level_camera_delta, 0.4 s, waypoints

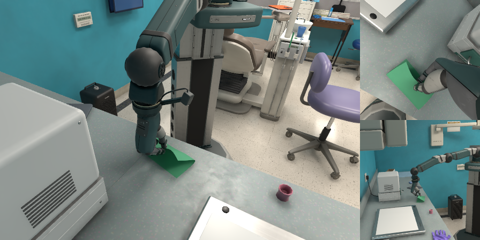R -30 411 454, 35 79 50, -45 61 -65, 0, tips 13 41 125, 16 55 127, 6 45 63. Camera 450, 2 58 82, 100 -4 0

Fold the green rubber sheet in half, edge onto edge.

R498502493497495501500t504515495i503481493m500499501
